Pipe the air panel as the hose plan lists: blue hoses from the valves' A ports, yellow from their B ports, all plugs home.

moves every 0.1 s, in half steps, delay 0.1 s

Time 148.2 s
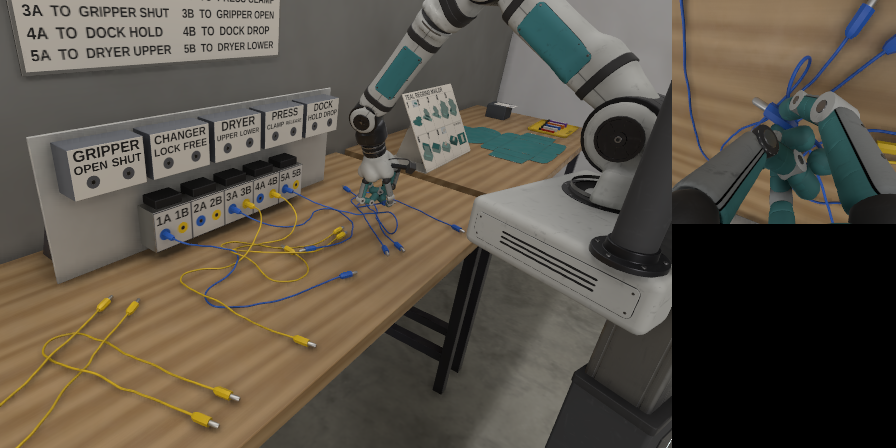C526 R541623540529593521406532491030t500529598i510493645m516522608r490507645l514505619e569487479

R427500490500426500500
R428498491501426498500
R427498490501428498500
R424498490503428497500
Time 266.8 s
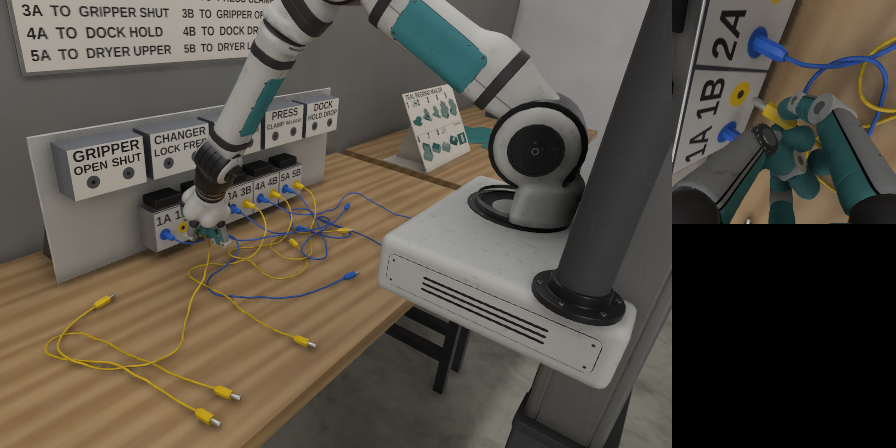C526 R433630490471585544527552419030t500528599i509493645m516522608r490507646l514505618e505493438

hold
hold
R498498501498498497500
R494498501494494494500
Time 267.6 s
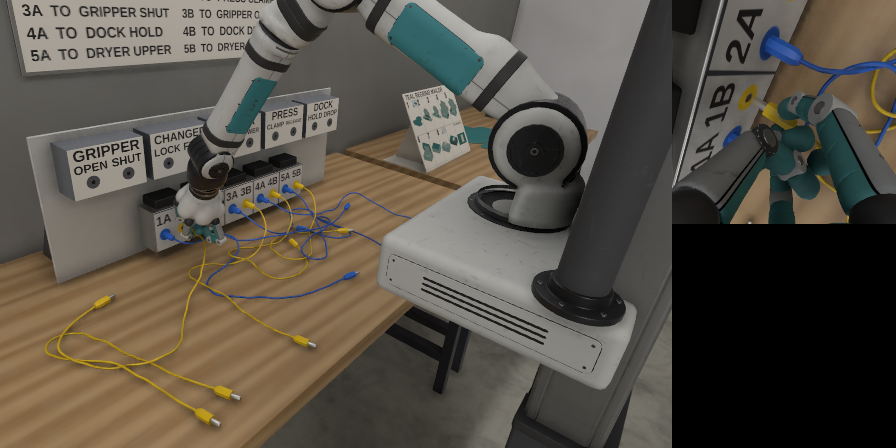C526 R431630490474588540532547418030t500529599i509493645m516522608r490507646l514505618e504494439

R494498506
R492498507
hold
hold
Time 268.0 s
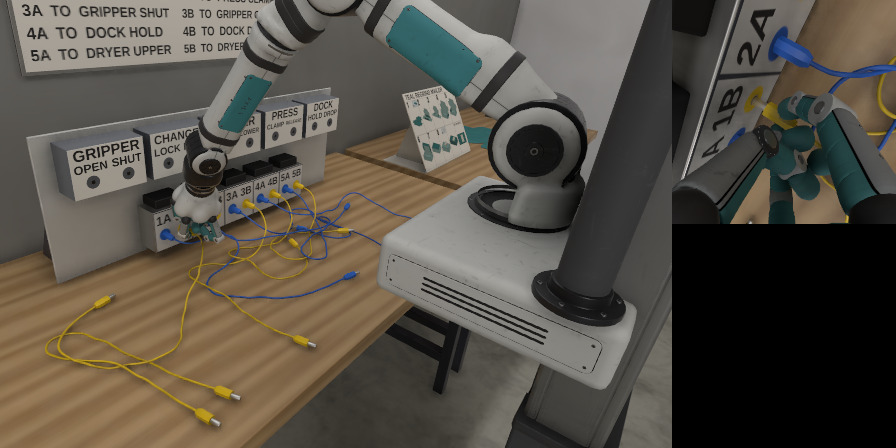C526 R429630491475589538534545417030t500529598i509493645m516522608r490507646l514505619e504495440

R503496501
hold
hold
R503498501
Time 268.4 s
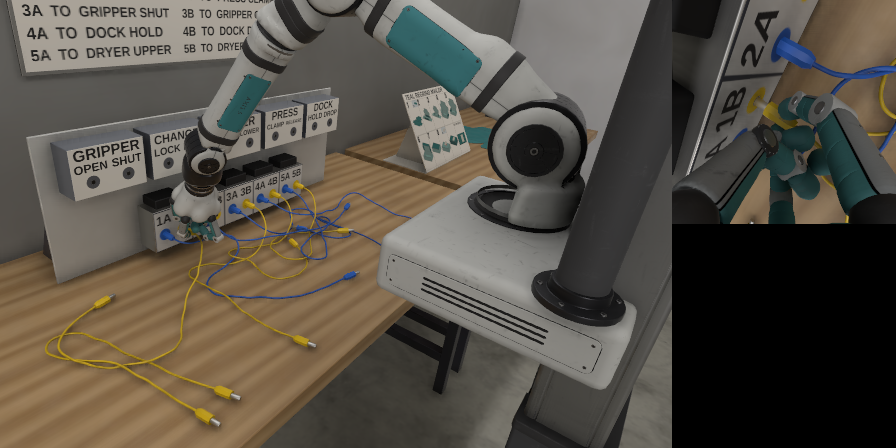C526 R429630491475589538534545417030t500529599i509493645m516522608r490507646l514505618e504495440

Ri486509490r514489489
Ri483510487r515487487
hold
hold
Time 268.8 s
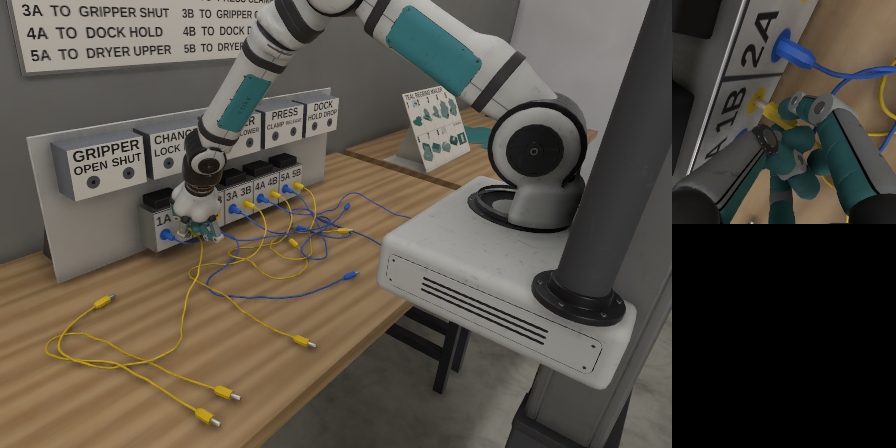C526 R429630491475589538534545417030t500529599i509493645m516522608r490507645l514505619e504495440

hold
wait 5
R501498502500504500500
R499498503500510500500
R491496508500512500500
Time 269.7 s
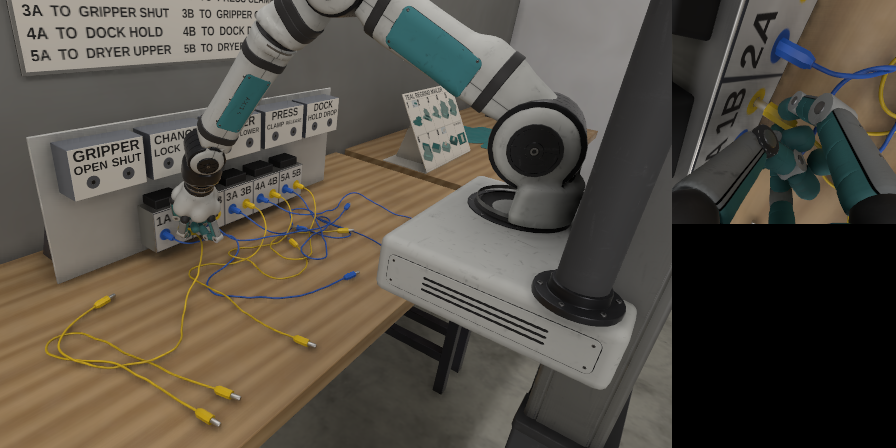C526 R429630492477589539530545416030t500529598i509493645m516522608r490508646l514505619e504496440

R484494512500510500500
R486494511
R491496508
hold
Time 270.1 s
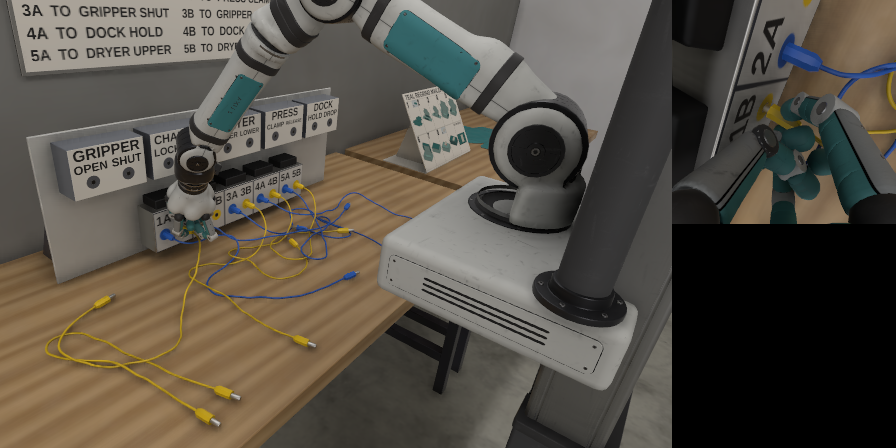C526 R427629493479589540528544415030t500529599i511496645m516522608r492510646l514505619e503498440

R498498504
R501500502
R506500499
R506500499
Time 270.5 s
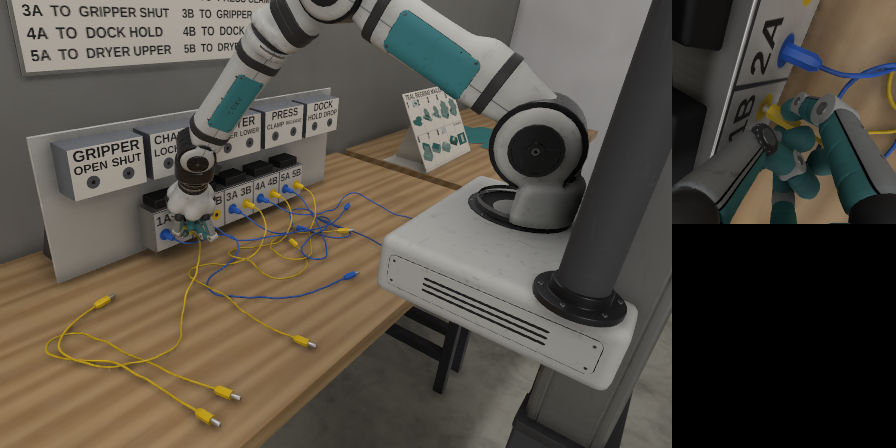C526 R427630493478589540527545415030t500529599i510494645m516522608r491509646l514505619e503498440

hold
hold
hold
Ri509497500r494508500
hold
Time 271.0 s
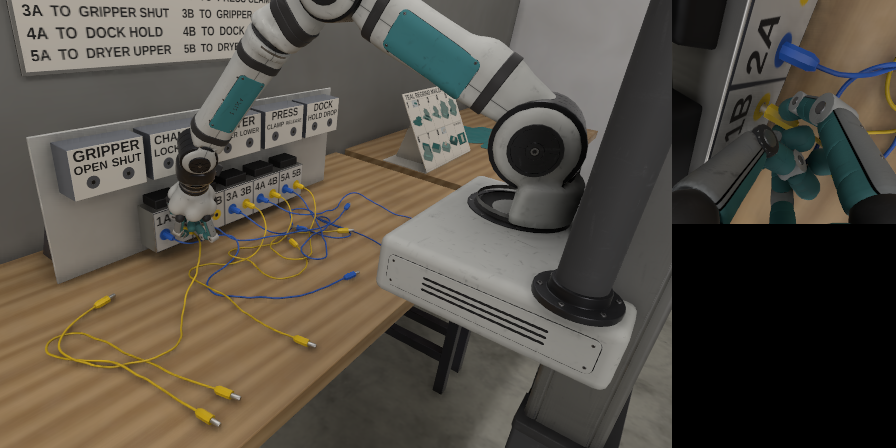C526 R427630493478589540527545415032t500529599i511493644m516522608r489510645l514505619e503497440

Ri510497500r494508500
Ri511497500r495508500
Ri505500501r500503501
Ri501502502r502501502
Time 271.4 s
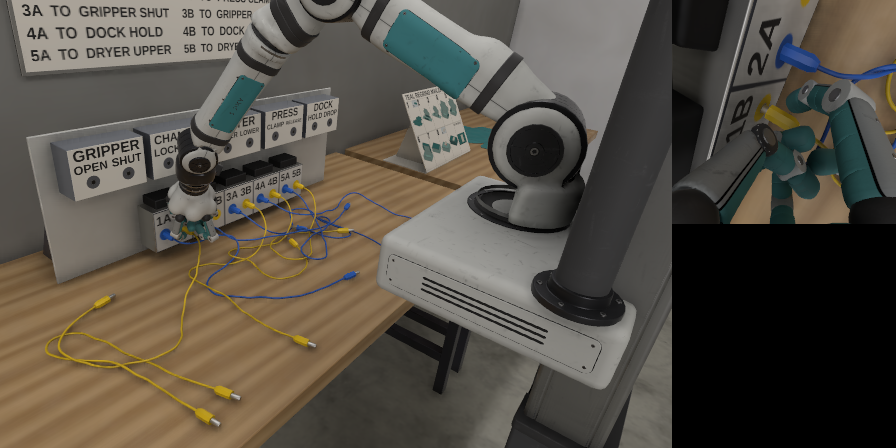C526 R427630493478589540527545415037t500529599i522490644m516522608r485517645l514505619e503497440

Ri498503502r503500502
hold
hold
R512500497505500504500i499501500r501500500
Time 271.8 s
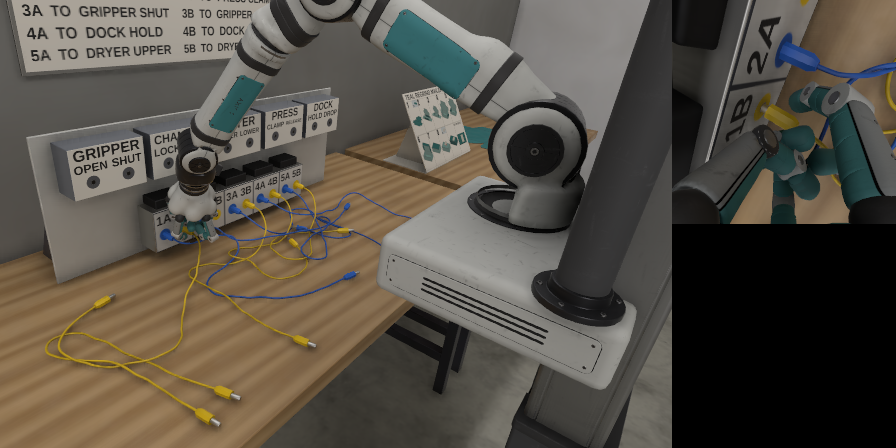C526 R427630493478589540527545415035t500529599i520493646m516522608r487517646l514505619e503497440

R520502490508498509500
R522502487509494511500
R520504486507494508500
R513502490503498505500
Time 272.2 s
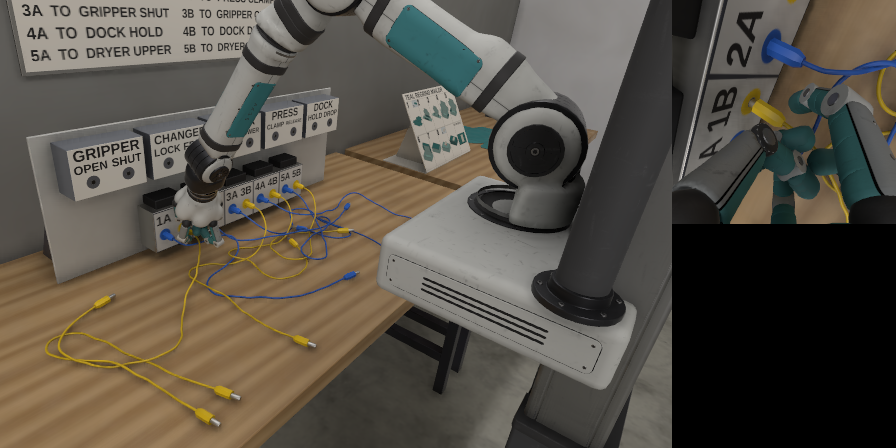C526 R431631490472585544527551419035t500528599i519494646m516522608r487516646l514505618e504495438

hold
hold
hold
Ri487504496r509489496
hold
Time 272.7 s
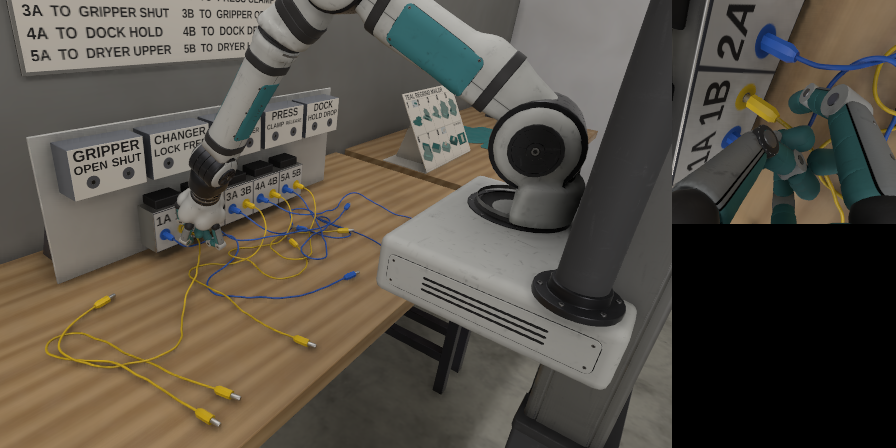C526 R431631490471585544526552419035t500529599i519494646m516522608r488515646l514505619e504494438

Ri487504496r509489496
Ri486505494r508489494
hold
hold
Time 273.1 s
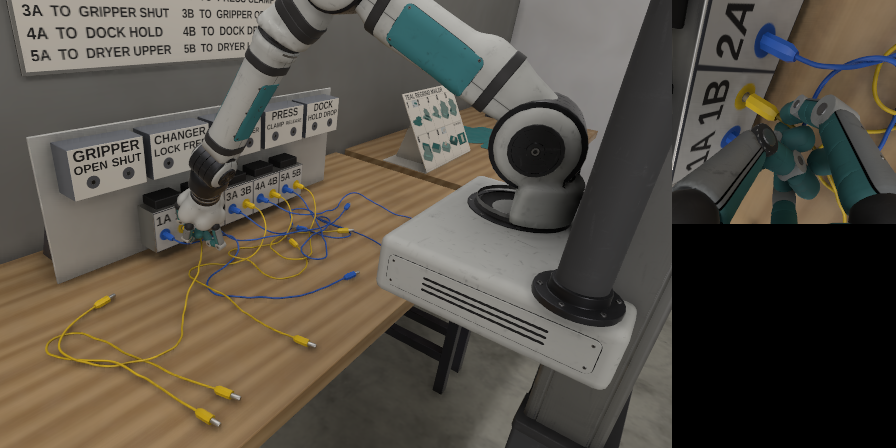C526 R432631490471585544526552419027t500528599i508497644m516522608r495506644l514505618e504494438

hold
hold
Ri491504494
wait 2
R495498508
R488496512
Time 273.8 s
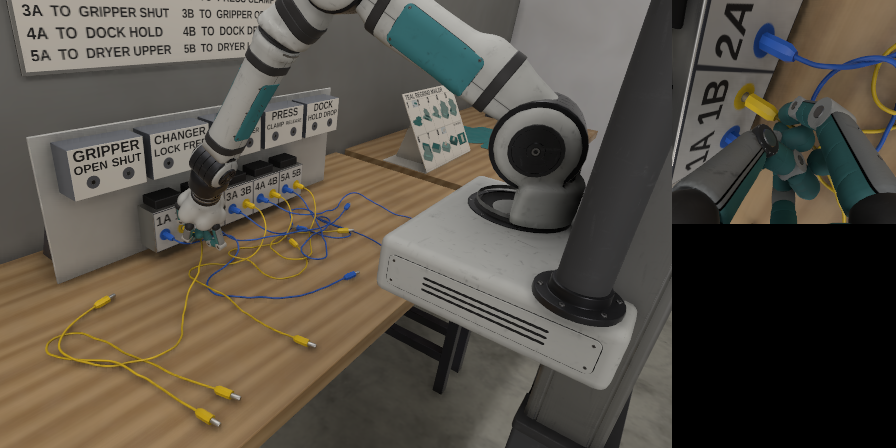C526 R432631490471585544526552419027t500529599i507497644m516522608r494507644l514505619e504495438

R485494514
R482492516
R480492517i488502493
R477492516i480500487r505483490
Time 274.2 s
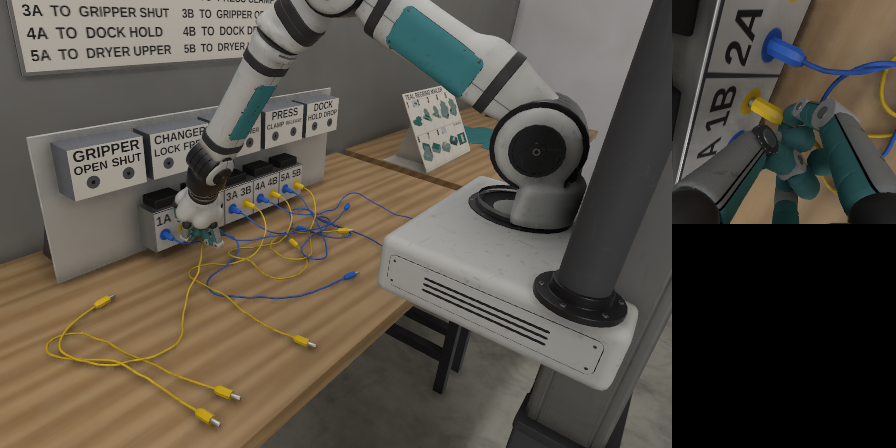C526 R429631492472585544527551418029t500529598i511502645m516522608r499512645l514505619e503496439

R479492515i478498486r503479488
R482490516
R484492516
hold
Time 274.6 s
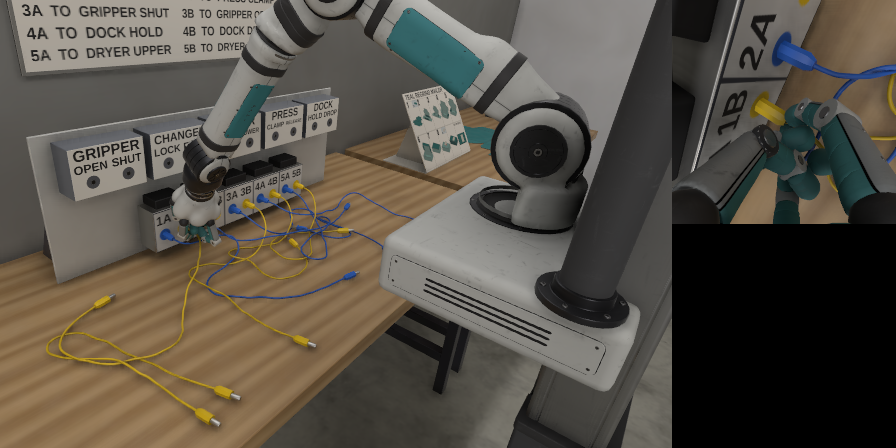C526 R428630492472585544527551418029t500529599i510501644m516522608r498511644l514505619e503497439

R487496513
R487498513
R494498506
R502498499
